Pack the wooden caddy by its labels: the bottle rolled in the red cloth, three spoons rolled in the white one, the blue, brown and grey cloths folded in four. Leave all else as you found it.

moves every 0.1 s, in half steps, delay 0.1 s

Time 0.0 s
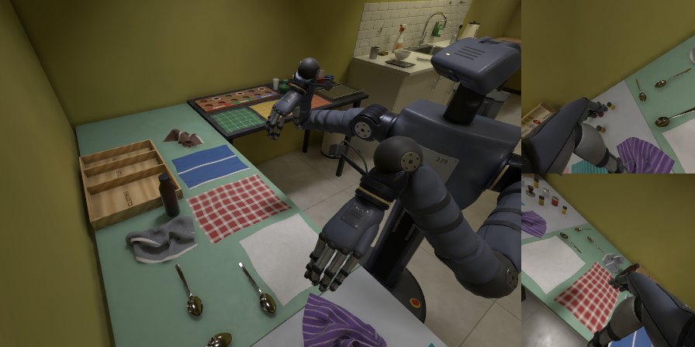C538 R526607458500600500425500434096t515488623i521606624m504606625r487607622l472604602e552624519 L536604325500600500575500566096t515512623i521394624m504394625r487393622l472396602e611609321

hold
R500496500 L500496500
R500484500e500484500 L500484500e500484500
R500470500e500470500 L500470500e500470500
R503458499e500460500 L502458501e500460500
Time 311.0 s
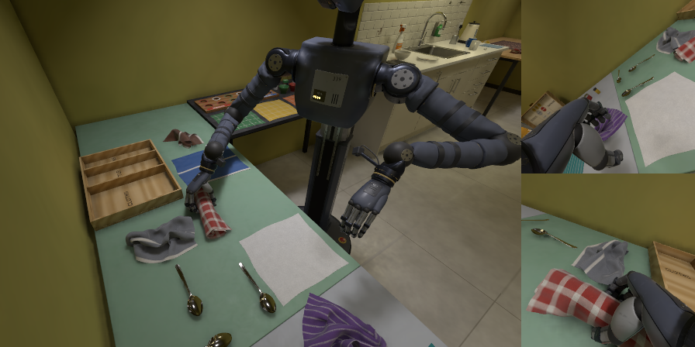C538 R448673426521593468416500446057t516502624i521573626m504576625r487565622l472563610e471628535 L567633372491599486574516565060t515490624i521416626m504416625r488416621l473413609e670589404

Rt499503500i500494500r500494500l500493499
Rr500493499l500493499
Rt498504500i500494500r500493499l501493499
Rt498508501i500496499m500499500r501506499l501506500
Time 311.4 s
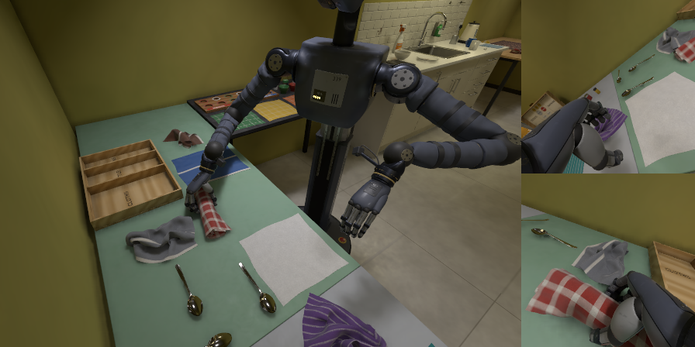C538 R448673426521593468416500446059t518499624i521570626m504576625r487560623l471557610e471628535 L567633372491599486574517565060t515490624i521416626m504416625r488416621l473413609e670589404

Rt497515500i500494498m500497499l502512499
Rt498522500i500490497m500496499
Rm500496499r500501500
Rt501520499i500486497m500497500r500498500l500499500
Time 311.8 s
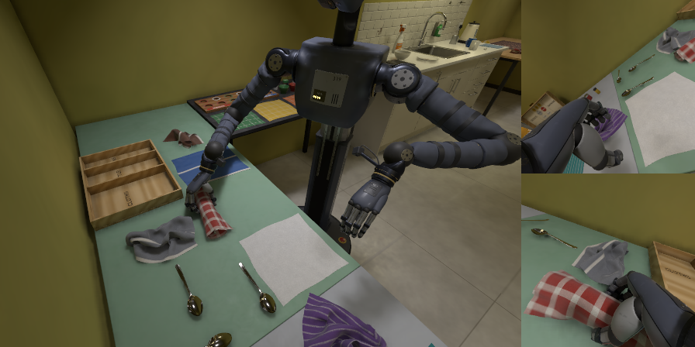C538 R448673426521593468416501446054t515504624i521572626m504573624r488568622l473568609e471628535 L567633372491599486574517565060t515490624i521416626m504416625r488416621l473413609e670589404

Rm500497500r500497500l500499500
hold
Rt501520499i499485497r500496499
hold
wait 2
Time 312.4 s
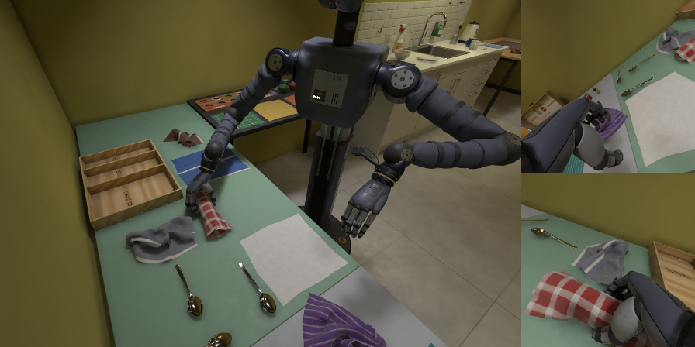C538 R448673426521593468416500446052t515504624i521572626m504571624r487568622l473568609e471628535 L567633372491599486574517565060t515490624i521416626m504416625r488416621l473413609e670589404

Rm500497499
hold
Ri500485497
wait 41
R499494502
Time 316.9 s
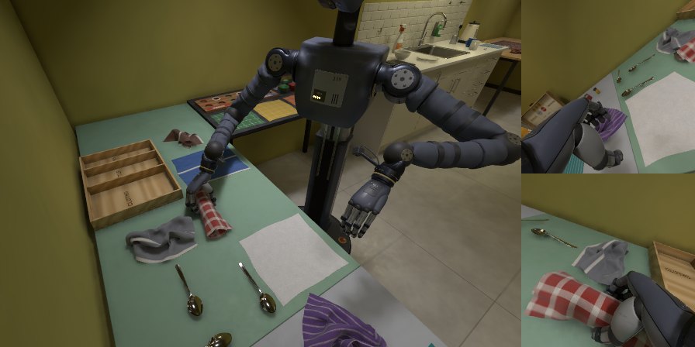C538 R448673426521593468416500446052t515504624i521572626m504570624r487568622l473568609e471628535 L567633372491599486574516565060t515490624i521416626m504416625r488416621l473413609e670589404

R500490500
R500486500
R500482500e490492502
R499478502e488490501
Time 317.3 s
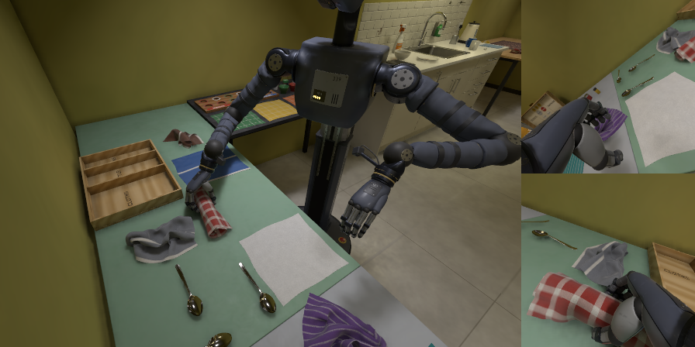C538 R448670426521593468416500446052t515504624i521572626m504570624r487568622l473568609e470627535 L567633372491599486574516565060t515490624i521416626m504416625r488416621l473413609e670590404

R500480500e493492501
R500482500e496496500
R502484501e496496500
R500488500
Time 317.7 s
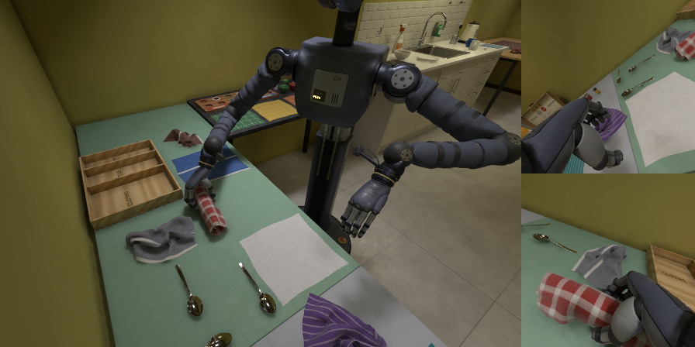C538 R448666426521593468416500446052t515504624i521572626m504570624r487568622l473568609e469626535 L567633372491599486574516565060t515490624i521416626m504416625r488416621l473413609e670589404

R500492500
R500494500
hold
hold
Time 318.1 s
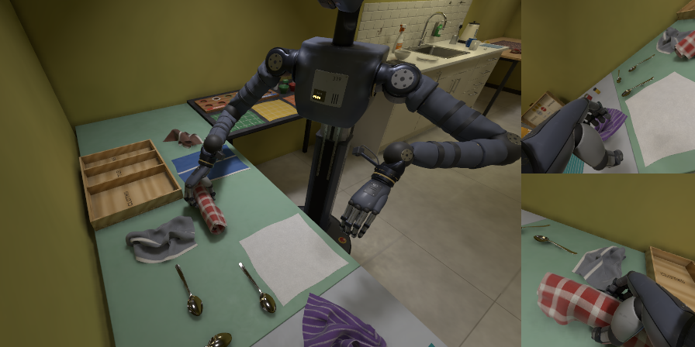C538 R448665426521593468416500446052t515504624i521571626m504570624r487568622l473568609e469626535 L567633372491599486574516565060t515490624i521416626m504416625r488416621l473413609e670589404

hold
Rt500521499
hold
hold
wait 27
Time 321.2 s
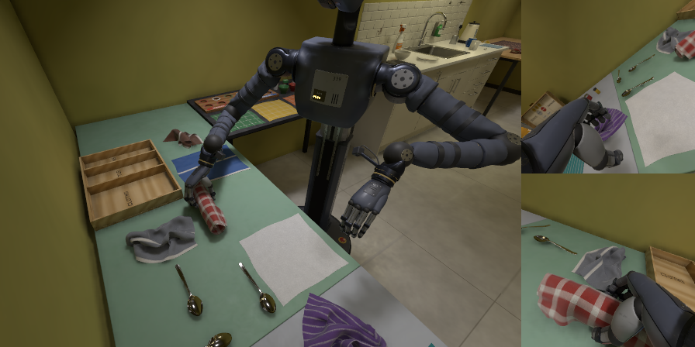C538 R448665426521593468416500446052t515504624i521571626m504570624r487568622l473568609e469626535 L567633372491599486574516565060t515490624i521416626m504416625r488416621l473413609e670589404

hold
hold
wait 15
R498480504
R495458504
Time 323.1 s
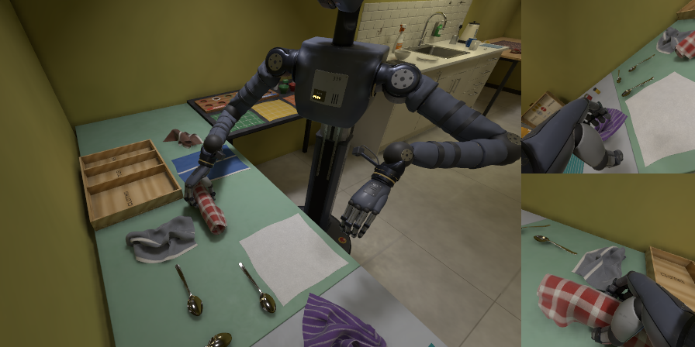C538 R448664426521593468416500446052t515503624i521571626m504570624r487568622l473568609e468625535 L567633372491599486574516565060t515490624i521416626m504416625r488416621l473413609e670589404

R491440509
R487432511499502502500
R480448517499510502500
R478472520500518500500
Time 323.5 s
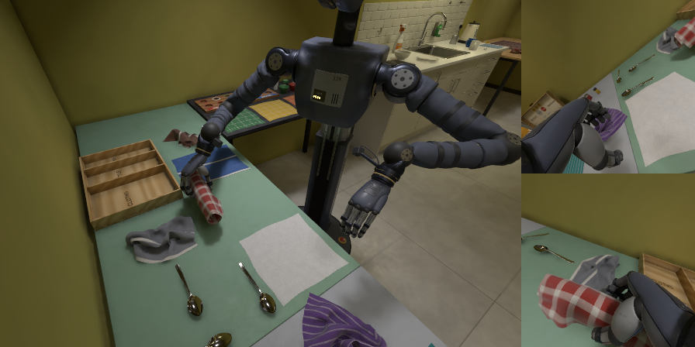C538 R445652428518593467414499449052t515503624i521571626m504570624r487568622l473568609e465622537 L567633372491599486574517565060t515490624i521416626m504416625r488416621l473413609e670589404

R472486524501522498500
R466488527500526500500
R457490531502528501500
R452490536500526500500e494490512
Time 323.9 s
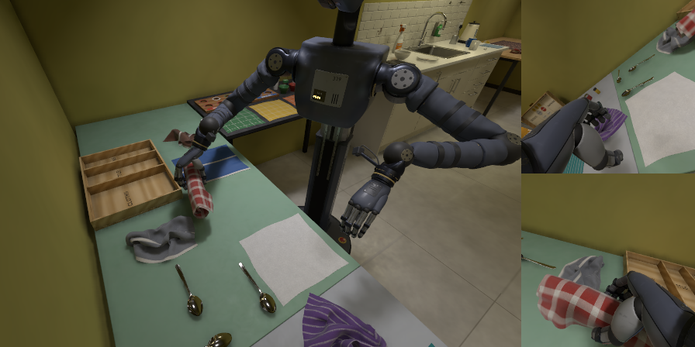C538 R437649434512593465406500467052t515503624i521571626m504570624r487568622l473569609e465622539 L567633372491599486574516565060t515490624i521416626m504416625r488416621l473413609e670589404

R447492538500526500500e492488516
R443492540500528500500
R442492542500526500500
R439494543502526501500
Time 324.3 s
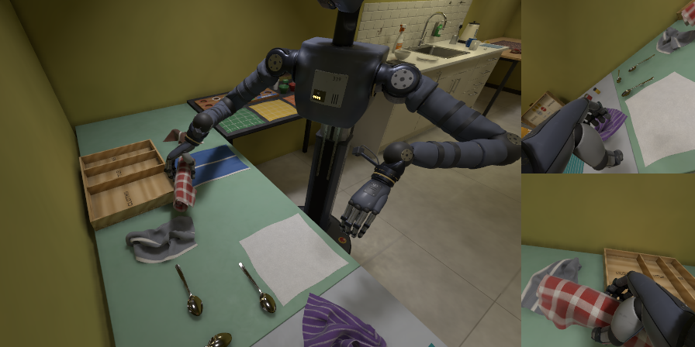C538 R425647443505593462401500486052t516503624i521571626m504570624r487568622l473569609e464619542 L567633372491599486574516565060t515490624i521416626m504416625r488416621l473413609e670590404

R438496542502528501500
R438496542500528500500
R438496542500526500500e494488508
R440496541500526500500e491488504
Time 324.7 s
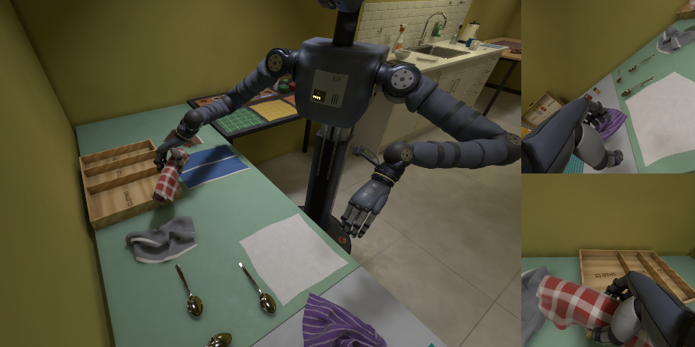C538 R410647452497593463400500507052t516503624i521571626m504570624r487568622l473569609e463618544 L567633372491599486574517565060t515490624i521416626m504416625r488416621l473413609e670589404

R441496539500528500500
R444498538502528501500
R445498537502526501500
R442498537500526500500
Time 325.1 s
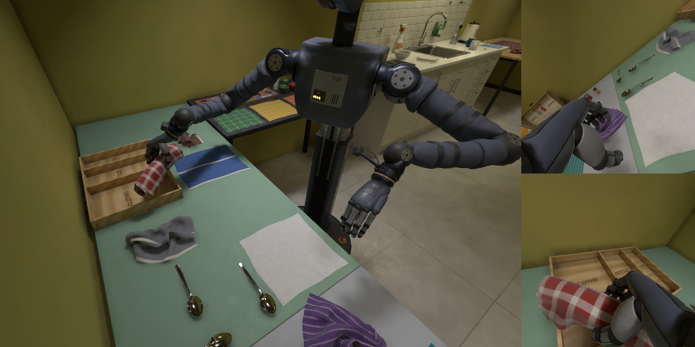C538 R397647461490593464404500527052t516503624i521571626m504570624r487568622l473569609e462617543 L567633372491599486574516565060t515490624i521416626m504416625r488416621l473413609e670590404

R439498538500528500500
R438500540500528500500
R438500537499526502500e488490485
R438500537502526501500e485488481
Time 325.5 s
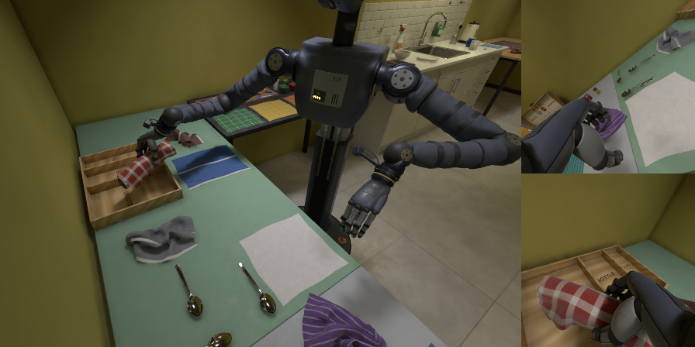C538 R381647470482593467413500549052t516503624i521571626m504570624r487568622l473569609e460616539 L567633372491599486574517565060t515490624i521416626m504416625r488416621l473413609e670590404

R437500539502528501500e486490475
R439502538500528500500e488490471
R443502536499526502500e487488468
R447502533499526502500i499486497e486488466
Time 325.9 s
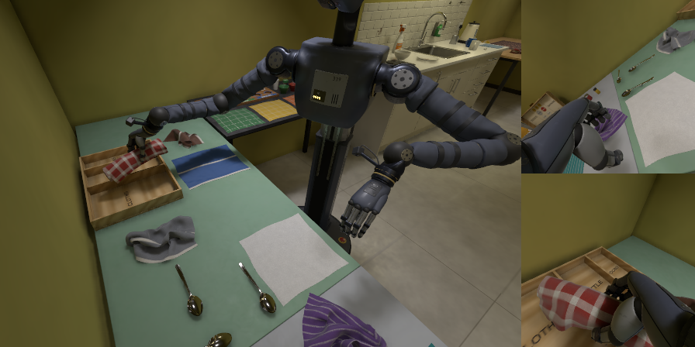C538 R367648479475593472424500566052t516503624i521571626m504570624r487568622l473569609e457613533 L567633372491599486574517565060t515490624i521416626m504416625r488416621l473413609e670589404

R450504530502528501500e485486460
R457504527502528501500
R465504524500526500500
R471510521500522500500
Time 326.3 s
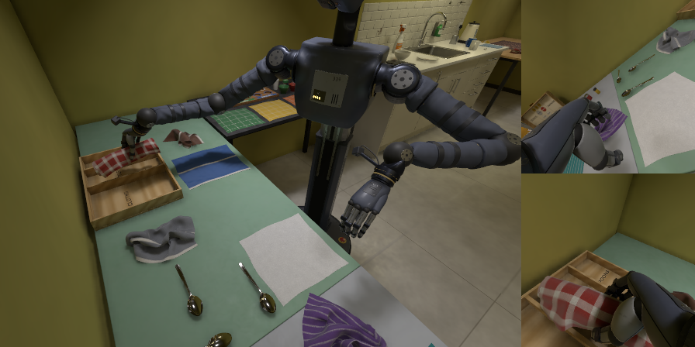C538 R359649484471593477438500578052t516503624i520571627m504570624r487568622l473569609e454610524 L567633372491599486574516565060t515490624i521416626m504416625r488416621l473413609e670590404

R478526516500514500500
R486540510
R492540507
R495530506501500503500
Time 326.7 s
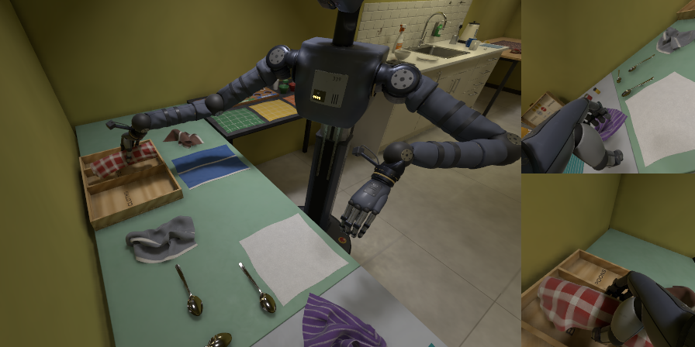C538 R355657487470593479442500582052t516503624i520571627m504570624r487568622l473569609e453609519 L567633372491599486574516565060t515490624i521416626m504416625r488416621l473413609e670590404

R498516504
hold
hold
hold
hold
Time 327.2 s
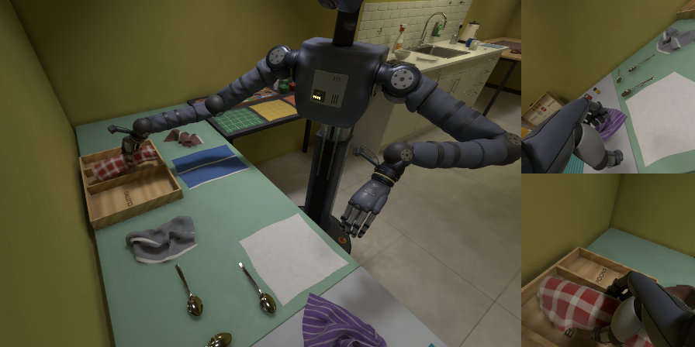C538 R354659487469593479442499582052t516503624i520571627m504570624r487568622l473569609e454610519 L567633372491599486574516565060t515490624i521416626m504416625r488416621l473413609e670590404

hold
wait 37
Ri500485496
hold
hold
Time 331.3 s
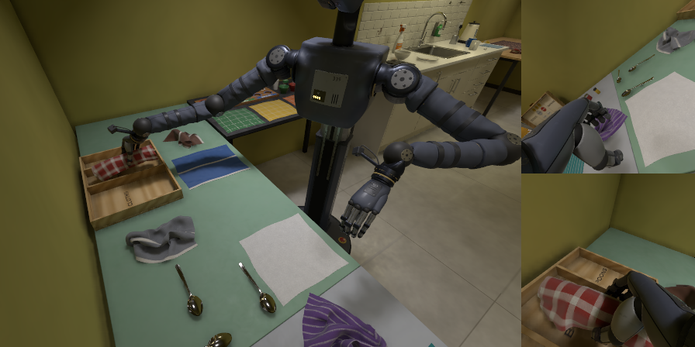C538 R354659487469593479442499582052t516503624i521571626m504570624r487568622l473569609e454610519 L567633372491599486574516565060t515490624i521416626m504416625r488416621l473413609e670590404

hold
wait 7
R500500500498500499500
R497504496
R497510494
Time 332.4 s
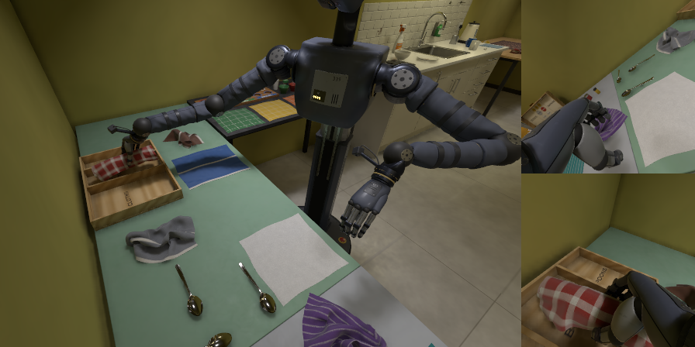C538 R354660487469593478442500582052t516503624i521571626m504570624r487568622l473569609e453609518 L567633372491599486574517565060t515490624i521416626m504416625r488416621l473413609e670590404

R495512493
R494512495
R497512496
R500514496
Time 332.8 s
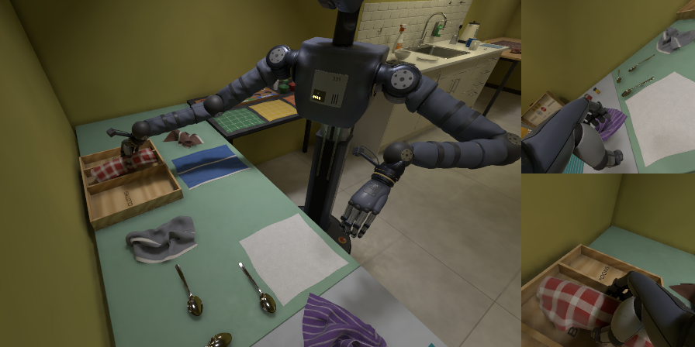C538 R353663486469593478442500582052t516503624i521571626m504570624r487568622l473569609e453609514 L567633372491599486574516565060t515490624i521416626m504416625r488416621l473413609e670590404

R502514496
R502514496
R502512496
R503512495
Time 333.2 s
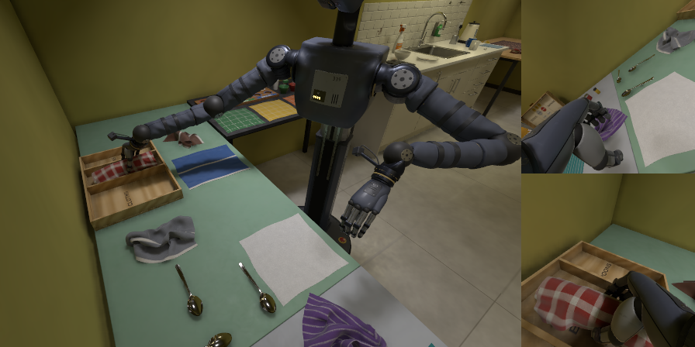C538 R353667485469593478442500582052t516503624i521571626m504570624r487568622l473569609e453608512 L567633372491599486574516565060t515490624i521416626m504416625r488416621l473413609e670590404

R505514496
R505512496
R505510496
R503506495
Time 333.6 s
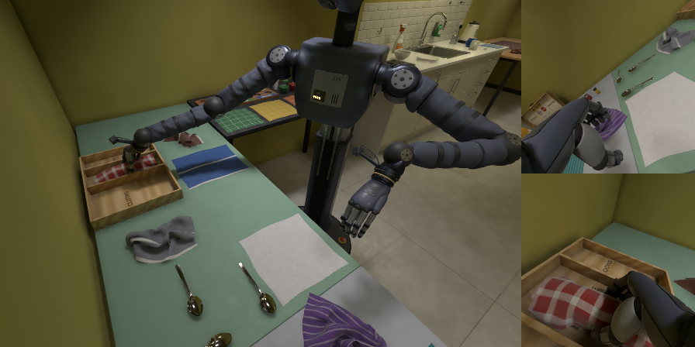C538 R354670483469593478442500582052t516503624i521571626m504570624r487568622l473569609e454609510 L567633372491599486574516565060t515490624i521416626m504416625r488416621l473413609e670590404

R501506498
hold
hold
hold
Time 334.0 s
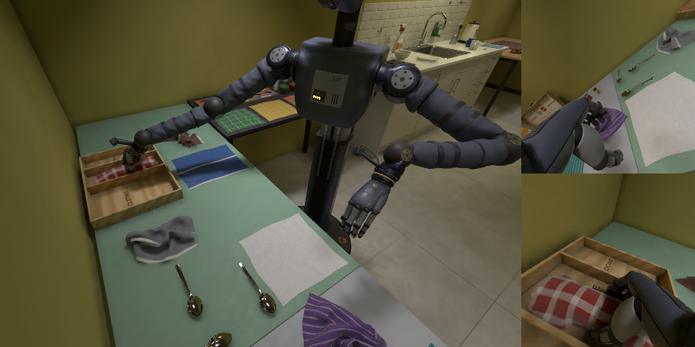C538 R354671483469593478442500582052t516503624i521571626m504570624r487568622l473569609e454609509 L567633372491599486574516565060t515490624i521416626m504416625r488416621l473413609e670590404

hold
R502500501
R502502501
R500502500
R500502500
hold
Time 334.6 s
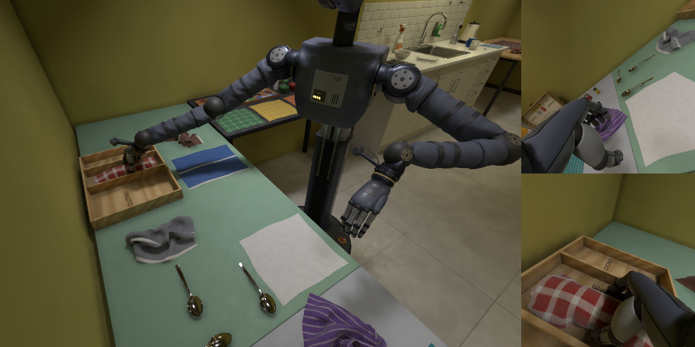C538 R354671483469593478442500582052t516503624i521570626m504570624r487568622l473569609e454608509 L567633372491599486574517565060t515490624i521416626m504416625r488416621l473413609e670590404

hold
hold
Rt500522499
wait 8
R500502500i500486497
Rt500517500i500493499m500503501r500502500l499504501
Rt499506501i500509501m500515502r500514501l500513501
Rt499496500i500522499m500521501r500521501l499523499
